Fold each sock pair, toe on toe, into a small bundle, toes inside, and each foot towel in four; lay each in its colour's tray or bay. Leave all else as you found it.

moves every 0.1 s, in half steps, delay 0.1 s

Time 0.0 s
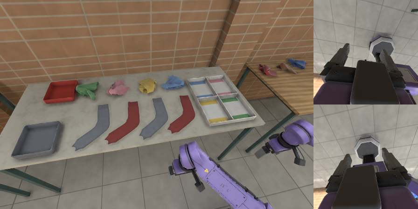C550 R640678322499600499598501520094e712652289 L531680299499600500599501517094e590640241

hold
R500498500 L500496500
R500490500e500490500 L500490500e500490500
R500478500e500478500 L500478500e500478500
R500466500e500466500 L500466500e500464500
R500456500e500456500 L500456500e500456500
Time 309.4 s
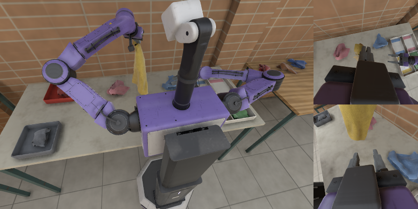C550 R532669447416551519522500598044e649622395 L476604455515571569597503475003e408595366

hold
hold
hold
hold
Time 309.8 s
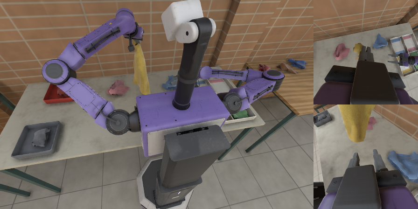C550 R532669447416551519522500598044e649622395 L476605455515571569597503475003e408595366

hold
hold
hold
hold
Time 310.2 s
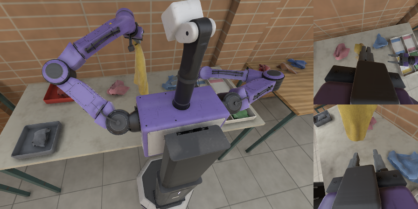C550 R532669447416551519522500598044e649622395 L476605455515571569597503475003e408595366

hold
hold
hold
hold
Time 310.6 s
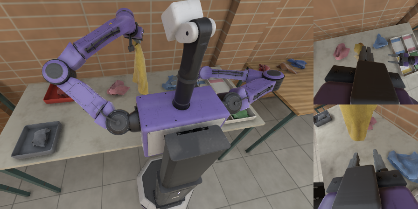C550 R532669447416551519522500598044e649622395 L476604455515571569597503475003e408595366

hold
hold
hold
hold
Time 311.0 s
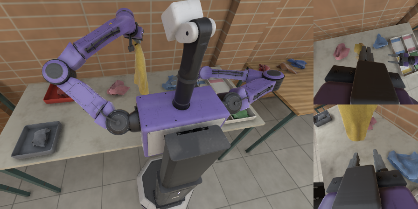C550 R532669447416551519522500598044e649622395 L476604455515571569597503475003e408595366

hold
hold
hold
hold
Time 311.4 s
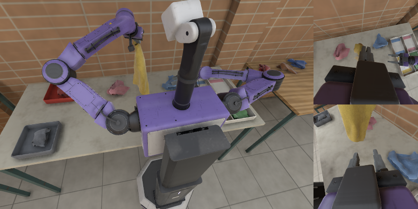C550 R532669447416551519522500598044e649622395 L476605455515571569597503475003e408595366

hold
hold
hold
hold
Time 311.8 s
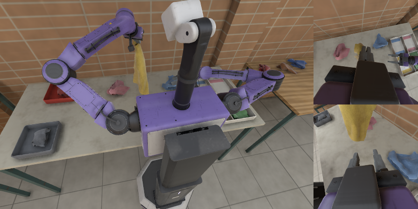C550 R532669447416551519522500598044e649622395 L476605455515571569597503475003e408595366

hold
hold
hold
hold
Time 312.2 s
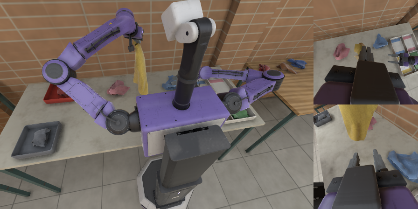C550 R532669447416551519522500598044e649622395 L476605455515571569597503475003e408595366

hold
hold
hold
hold
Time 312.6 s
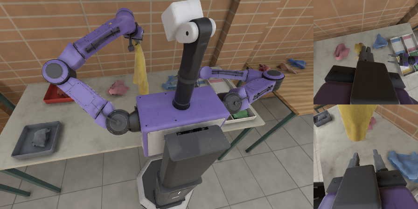C550 R532669447416551519522500598044e649622395 L476605455515571569597503475003e408595366

hold
R500502504500496500500 L499500498504510509500
R497504508501494502500 L501498497505520517500
R496506510499492503500 L500498496505528524500e496512506
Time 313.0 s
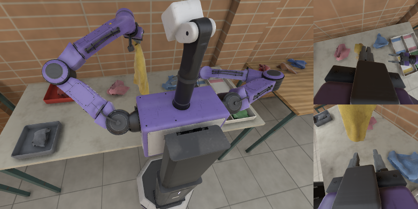C550 R532669447415551517520500598044e648622396 L476604455516571569595507471003e408596366

R496506512500492504500 L500498496506530526500
R496506512500490504500 L500500494506530526500
R497504514502490504500 L501498493506530526500
R496506512502490504500 L501498491506530526500
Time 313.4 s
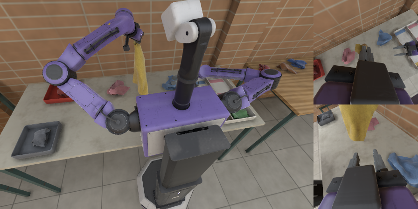C550 R531670449414549513515501599044e647623398 L476604454517571569588521456003e407597367

R496508512502490504500 L501498493507530527500
R495510515500492504500 L501498493507530527500
R495508515499492503500 L501498493506530526500
R496508517499492503500 L501500491506530526500
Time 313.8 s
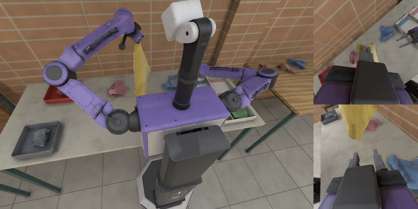C550 R530672452412547507509501600044e645624402 L477604453518571568571538441003e407598367

R494508518499490503500 L503498490506530526500
R494508518502490504500 L503498490506530526500e498508505
R494508518502490504500 L503498490506530526500e496512506
R496508517502492504500 L501500491506530526500
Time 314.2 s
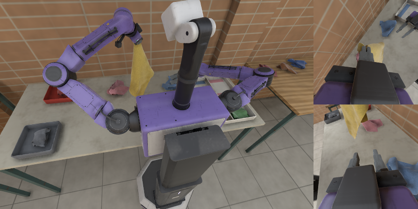C550 R529673455411545502503501600044e643625405 L477603451520571567553550431003e406600367

R496508517500492504500 L501498493508530525500
R493506516500492504500 L501498493507530527500
R493506516499490503500 L501498491507530527500
R493506516499490503500 L501500491507530527500
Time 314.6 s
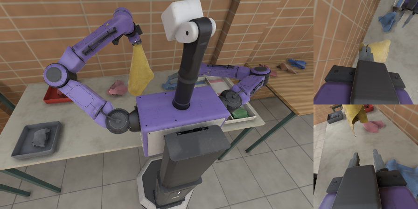C550 R528675458410543497497501600044e640626409 L478603450520572567530560426003e406601368

R494506518502490504500 L501500491506528526500
R493508516502492504500 L501500493506528526500
R493508516502492504500 L502498495506530526500
R495508513500492504500 L502498495506530526500
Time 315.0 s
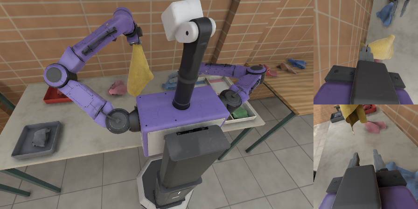C550 R527676460409542493492500600044e638627412 L478603449520572566510565425003e406601368

R495506513499490503500 L500498496506530526500e499510509
R496506510499490503500 L500498496506530526500
R497506510501490502500 L498498496506530526500
R499506507502492504500 L499500498506530526500
